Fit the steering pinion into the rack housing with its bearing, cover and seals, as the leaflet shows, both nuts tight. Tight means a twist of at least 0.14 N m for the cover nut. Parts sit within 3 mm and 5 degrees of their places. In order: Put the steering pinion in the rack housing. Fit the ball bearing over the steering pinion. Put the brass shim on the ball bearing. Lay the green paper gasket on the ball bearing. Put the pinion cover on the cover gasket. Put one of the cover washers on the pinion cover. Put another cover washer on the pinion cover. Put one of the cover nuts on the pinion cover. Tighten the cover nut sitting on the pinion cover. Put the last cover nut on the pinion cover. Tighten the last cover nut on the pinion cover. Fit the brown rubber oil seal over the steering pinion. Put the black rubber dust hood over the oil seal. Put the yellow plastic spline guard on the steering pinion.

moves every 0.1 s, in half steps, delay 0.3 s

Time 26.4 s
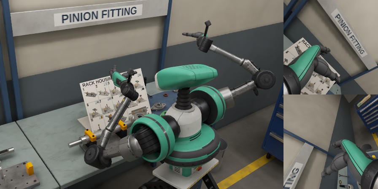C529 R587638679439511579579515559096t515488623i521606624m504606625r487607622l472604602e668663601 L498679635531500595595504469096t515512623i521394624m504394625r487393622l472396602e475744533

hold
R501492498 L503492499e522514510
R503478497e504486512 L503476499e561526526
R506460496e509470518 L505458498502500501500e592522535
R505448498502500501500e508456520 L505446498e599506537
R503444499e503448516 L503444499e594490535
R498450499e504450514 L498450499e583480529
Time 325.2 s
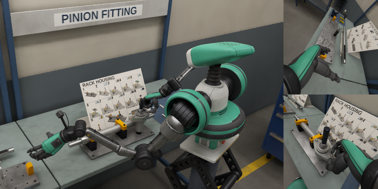C529 R532738626484593467408498538011t517529606i518565608m506543574r490540566l478539560e618676695 L409732538433548557549470582096t515512623i521394624m504394625r487393622l472396602e528743538

hold
hold
hold
R502498501500498500500
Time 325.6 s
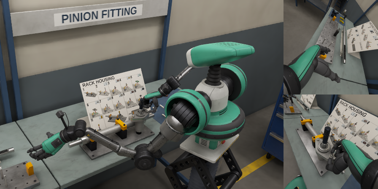C529 R532738627486593466405498531011t517529606i518565608m506543574r490540566l478539560e620675695 L409731538433548557549470582096t515512623i521394624m504394625r487393622l472396602e528743538

hold
R501498503500498500500
hold
R500500500
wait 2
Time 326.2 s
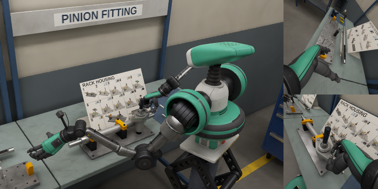C529 R532738627487593465405498530011t517529606i518565608m506543574r490540566l478539560e620674695 L409731538433548557549470582096t515512623i521394624m504394625r487393622l472396602e528743538

hold
Rt500503500i500497500
Rt500505500i500495500
hold
Ri501495500
Ri501495500
Rt501501500i501495500
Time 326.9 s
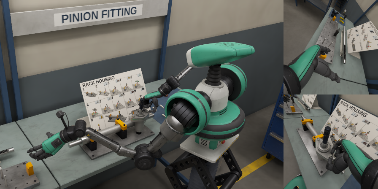C529 R532738627487593465405498530007t517531606i518563608m506543574r490540566l478539560e620674695 L409731538433548557549470582096t515512623i521394624m504394625r487393622l472396602e528743538

Rt501498500i500499500
Rt501508495i501491494m500500498r500500499l501501499
Rt502519489i504482487m500500497r500500497l501500497
Rt503525484i506477481m500500497
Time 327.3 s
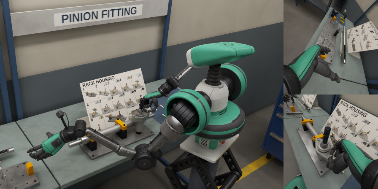C529 R532738627487593465405498530003t518533607i519558609m506543574r490540566l478539560e620674695 L409732538433548557549470582096t515512623i521394624m504394625r487393622l472396602e528743538

Rm500500497r500500497l501500497
Rt503523486i506477483m500500497r500500497l501501497
Rt502518489i504480487m500500497
Rt501514492i503484490m500500497r500500497l500500498
Rt502516490i504482488m500500497r500501497l500500498
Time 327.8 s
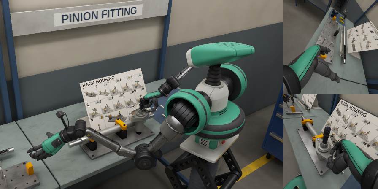C529 R532738627487593465405498530001t518534606i518558608m507544571r490540563l479539557e620674695 L409731538433548557549470582096t515512623i521394624m504394625r487393622l472396602e528743538

Rt502519488i504480486m500500497l500500498
R501502498500506500500t502523485i504477482m500500497r500501497l500501498
R503502499500520500500t503525483i506476480m500500497r500501498l500501498
R504502502500530500500t503526482i506475479m500501498
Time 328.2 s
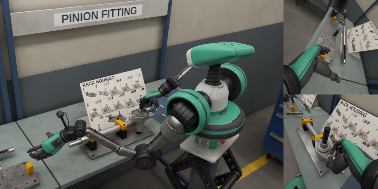C529 R532738627487593465405498530001t518534606i519557609m507544567r490540560l479540554e621674695 L409731538433548557549470582096t515512623i521394624m504394625r487393622l472396602e528743538

R504502502500534500500m500501498r500501499l500501499
R505502502500536500500i506474478m500501499r500501499
R505502502500536500500t505525482e468506492
R505502502500530500500
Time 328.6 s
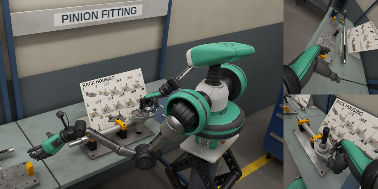C529 R532738627483593467409498540001t517535606i519558609m507544564r490541557l478541551e619676695 L409732538433548557549470582096t515512623i521394624m504394625r487393622l472396602e528743538

hold
hold
hold
R504502502498516499500
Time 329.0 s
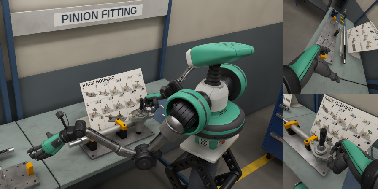C529 R532738627476593472420497560001t516535606i519558609m507545563r490542556l478541551e613677694 L409732538433548557549470582096t515512623i521394624m504394625r487393622l472396602e528743538

R505502502498528499500
R505502502500524500500
hold
hold
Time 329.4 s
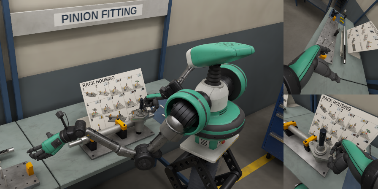C529 R532738627474593473423497563001t516535606i519558609m507545563r490542556l478541551e612678693 L409732538433548557549470582096t515512623i521394624m504394625r487393622l472396602e528743538

hold
Rt503514492i502484490
Rt499500500i500499500
Rt500499500i500501500
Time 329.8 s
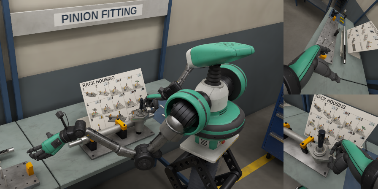C529 R532738627472593476429497570001t516535606i519558610m507545563r490542556l478541551e608679692 L409732538433548557549470582096t515512623i521394624m504394625r487393622l472396602e528743538

Rt499498500i499502500
Rt500497500i499503500
Rt500496500i499503500
Rt501495500i499506498m500499504r500500503l500500502
Rt501497500i499504498m500499506r500499504l500499503
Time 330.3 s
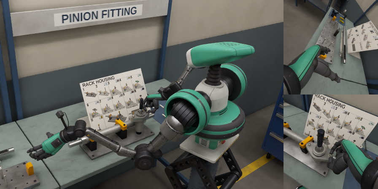C529 R532738627472593476430497571003t516534606i519560610m507545563r490542556l478541551e608679692 L409732538433548557549470582096t515512623i521394624m504394625r487393622l472396602e528743538

Rt501499500i499502498m500500507r500498508l501498506
Rt501500500m500500506
Ri500499500m500500505l500500503
Rm500499504r500500502l500500502
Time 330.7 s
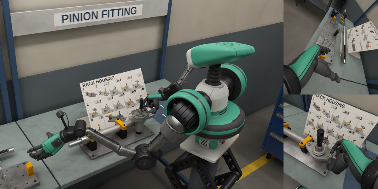C529 R533738627472593476430497571010t516530606i518565608m507544566r490542558l478541553e608679692 L409731538433548557549470582096t515512623i521394624m504394625r487393622l472396602e528743538

Rr500500502l500500502
hold
hold
R498500499500484500500
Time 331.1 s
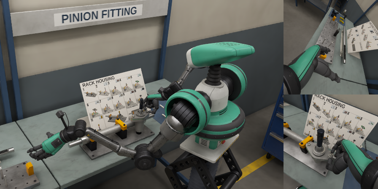C529 R532738627472593476430497571009t517530606i518565608m507543573r490540565l478540558e608679692 L409731538433548557549470582096t515512623i521394624m504394625r487393622l472396602e528743538

R498500499500470500500
R497498501500464500500e540486514
R497498501500466500500
R497498501500476500500
hold
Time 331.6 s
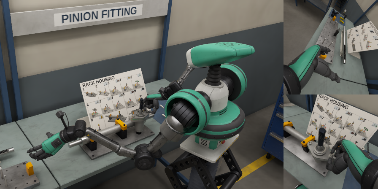C529 R532738627474593473423497564009t517530606i518564608m507543574r490540566l479540559e611679693 L409732538433548557549470582096t515512623i521394624m504394625r487393622l472396602e528743538

hold
hold
Rt500502500i500497500
Rt500505500i500495500
